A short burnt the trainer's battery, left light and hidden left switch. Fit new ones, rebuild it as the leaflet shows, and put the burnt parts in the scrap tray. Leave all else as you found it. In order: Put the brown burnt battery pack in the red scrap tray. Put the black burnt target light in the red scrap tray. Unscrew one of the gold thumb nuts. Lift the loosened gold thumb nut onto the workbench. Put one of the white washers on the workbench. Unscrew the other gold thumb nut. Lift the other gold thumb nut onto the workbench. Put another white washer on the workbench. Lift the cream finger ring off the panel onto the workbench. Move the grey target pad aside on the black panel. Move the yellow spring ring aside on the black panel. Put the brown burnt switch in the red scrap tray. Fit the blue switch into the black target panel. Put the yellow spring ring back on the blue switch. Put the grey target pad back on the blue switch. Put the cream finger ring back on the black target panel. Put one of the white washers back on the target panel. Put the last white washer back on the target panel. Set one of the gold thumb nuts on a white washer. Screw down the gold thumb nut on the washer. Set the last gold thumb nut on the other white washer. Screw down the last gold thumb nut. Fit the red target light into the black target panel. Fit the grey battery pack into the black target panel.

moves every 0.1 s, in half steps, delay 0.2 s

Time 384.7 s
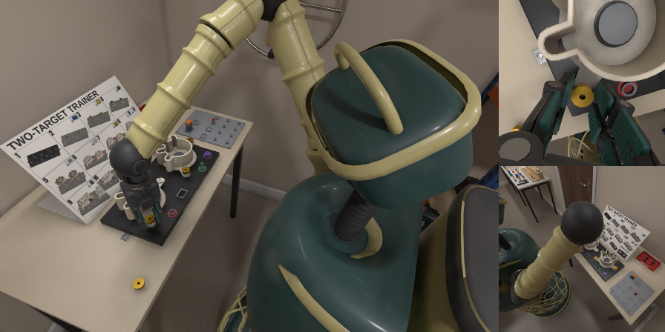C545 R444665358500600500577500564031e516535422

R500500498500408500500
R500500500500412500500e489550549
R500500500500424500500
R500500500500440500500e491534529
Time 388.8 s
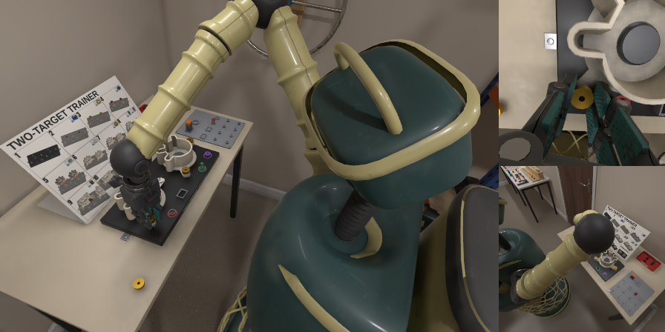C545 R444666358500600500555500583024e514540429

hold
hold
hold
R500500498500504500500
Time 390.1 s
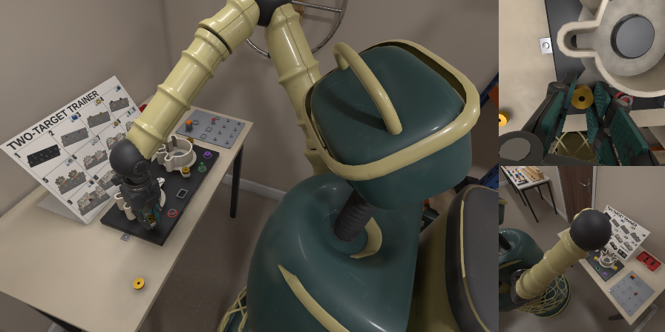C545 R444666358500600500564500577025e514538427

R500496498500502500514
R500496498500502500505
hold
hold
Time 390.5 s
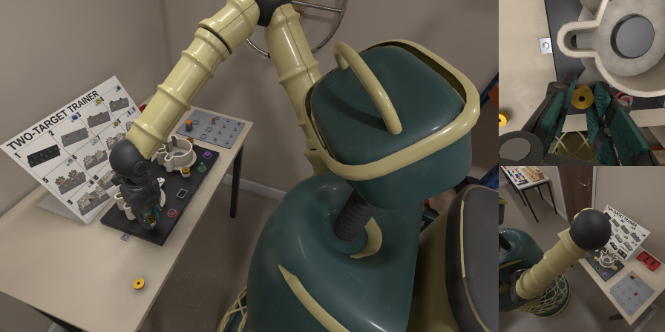C545 R444666358500600500564500577028e514538426

hold
R500500500
hold
hold
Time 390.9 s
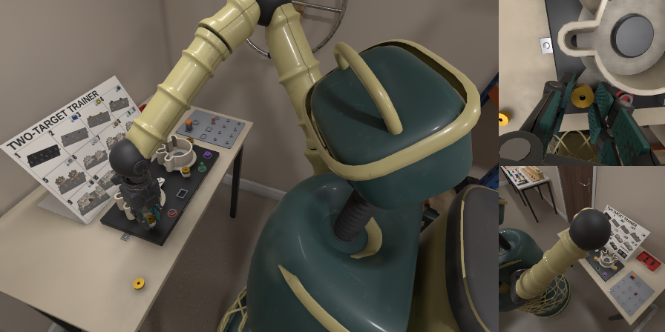C545 R444665358500600500565500576030e515538426

hold
hold
hold
hold
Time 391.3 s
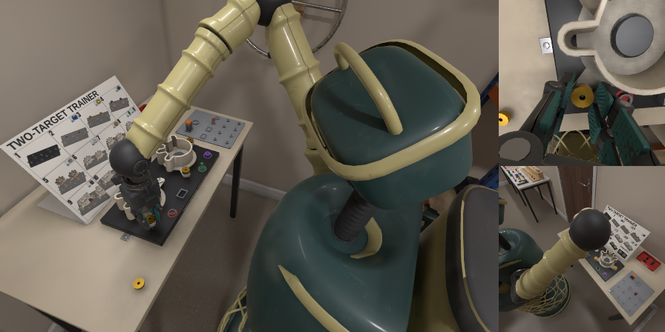C545 R444665358500600500565500576030e515538426

hold
hold
R500494500
R500486498
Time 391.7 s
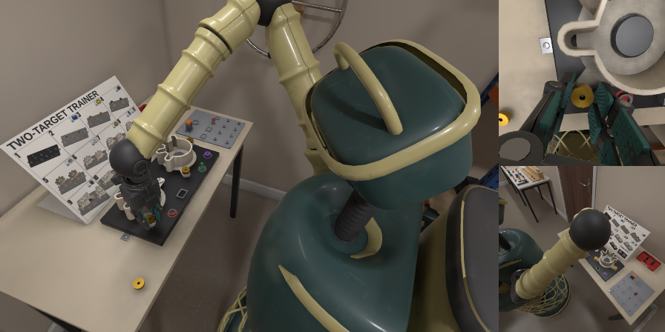C545 R444665358500600500565500576030e515538426

R500476498
R501470494500496500504
R505470481500480500500e506504511
R506474465500462500505
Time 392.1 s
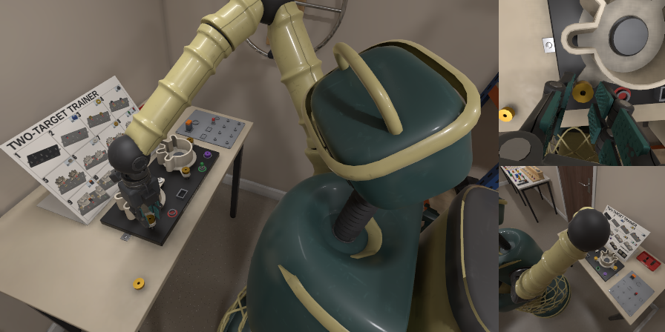C545 R444661358500600500564500576030e516537426

R506484456500448500500
R504494454500442500500e472524509
R504504456500440500500e463532512
R501512460498440500500e462534507
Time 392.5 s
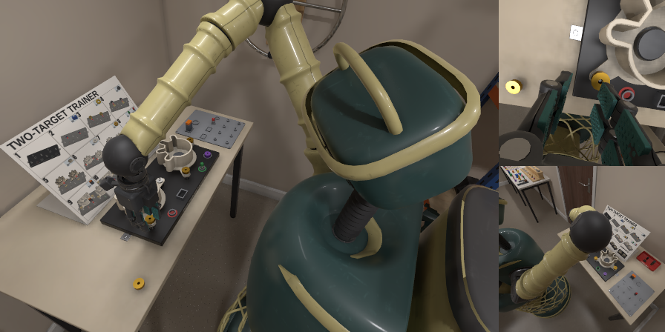C545 R446656350500600500537500593036e516538428

R501512460498440498500e461534503
R501512460500440500500e459534501
R499514459500440500500e460532499
R501514460500440500500e460534497
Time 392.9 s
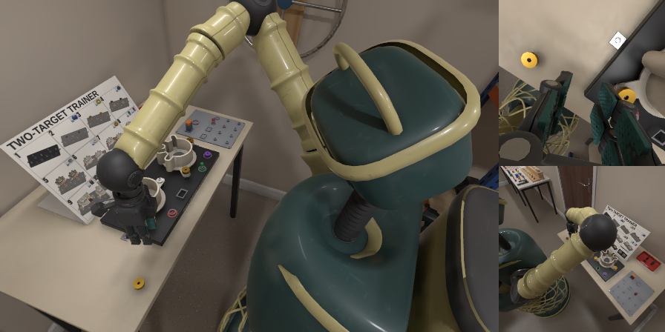C545 R446659341500600500491500600036e508545429

R499510459500440500500e462534497
R499510459498440500500e460534495
R499512459498440500500e461534493
R499514459500440500500e461534491
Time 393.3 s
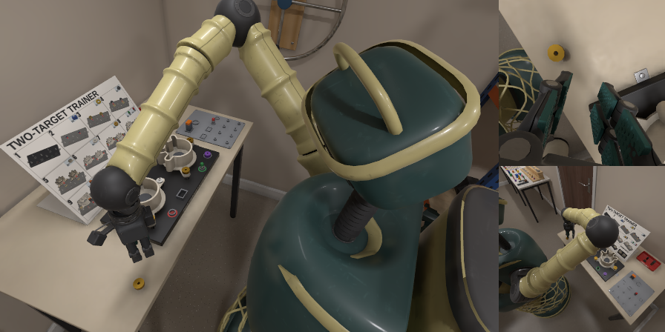C545 R446661332500600500447500585036e498553428

R501514462500442500500e463534489
R500514464500446500500e465532490
R499522471500460502500
R500532480500476500500
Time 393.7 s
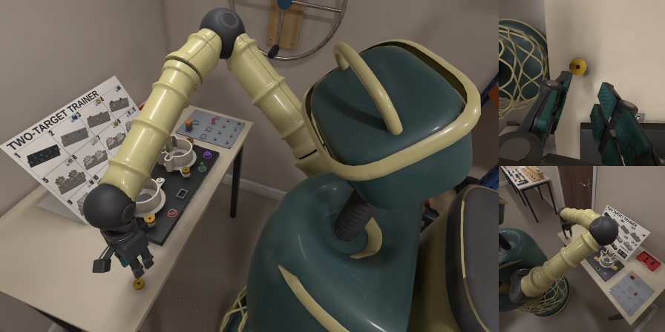C545 R446664323500600500415500553036e490560426

R499534486500484500500
R498534487500486500500
R500526490498490500500e484520497
R499514494498494500500e490516500
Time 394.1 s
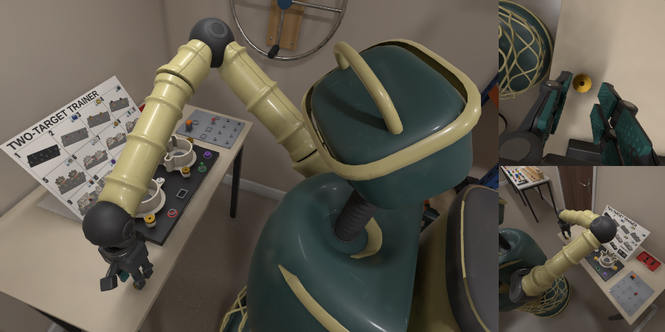C545 R446671319500600501406500535036e484565423

R500506498e496506499
Re498502500
hold
hold
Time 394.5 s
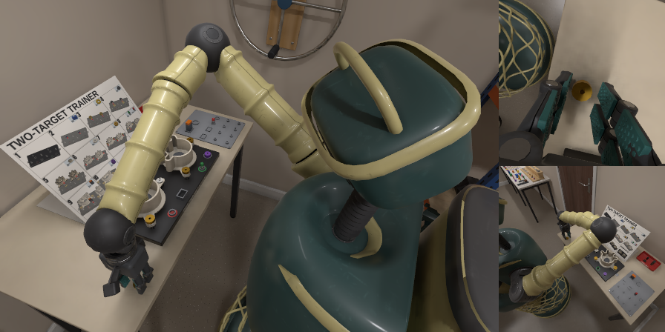C545 R446674318500600500405501531036e481568422

R500502500
R500506498
R500512498
R500514500
R500514500
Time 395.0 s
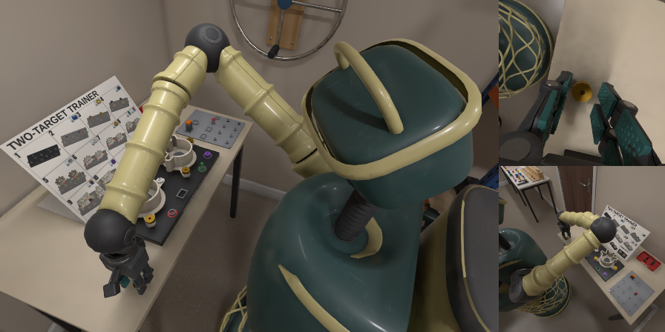C545 R446675318500600500405500531036e481568422

R500514500
R500512500
R500506500
hold
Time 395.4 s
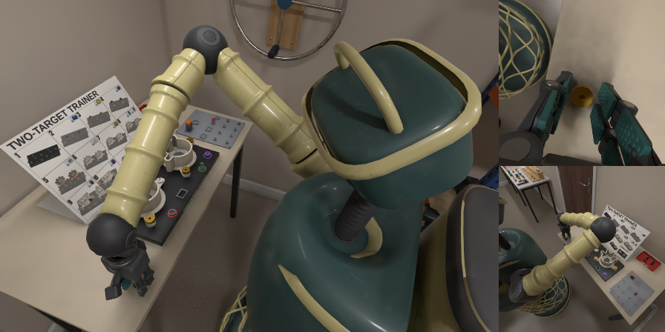C545 R446678318500600500405501531036e480569421

hold
R500500500500500500464
Re500504502
hold
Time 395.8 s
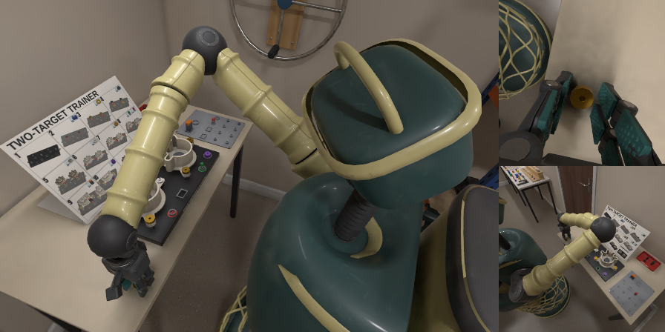C545 R446679318500600500405501531036e479570421

hold
hold
hold
R500492500500498502500
R499480504500494502500
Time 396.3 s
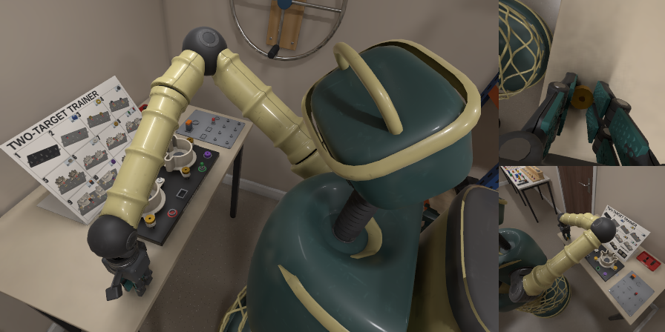C545 R446679318500600500405501531024e479570421

R502466511500486500500e515496519
R502456521500478498500e521498530
R501448539500464498500e530502548
R501442553500450500500e538508562
